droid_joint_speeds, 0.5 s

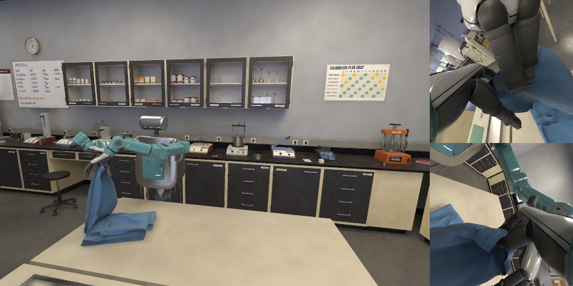R joints 95 26 -65 64 122 -79 -84, 557 -61 415, 30 37 -88, -47 86 20, 1, tips 15 36 125, 22 52 126, 5 53 127. L joints 98 0 -67 48 78 -69 -10, 624 -49 378, 10 1 -99, -57 82 -5, 96, tips 15 12 123, 21 -106 124, 4 -106 126. Torso joints 357. Base. Camera 1535 862 778, -96 -23 -18, -24 97 1

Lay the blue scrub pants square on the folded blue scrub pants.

[0.00, 0.00, 0.00, 0.00, 0.00, 0.00, 0.00, 1.00, 0.000, 0.000, 0.000, 0.000, 0.000, 0.000, 0.000, 0.000, 0.000, 0.00, 0.00, 0.01, 0.03, 0.01, -0.01, -0.11, 0.00, 0.000, 0.000, 0.000, 0.000, 0.000, 0.000, 0.000, 0.000, 0.000, 0.000, 0.000, 0.000, 0.000]
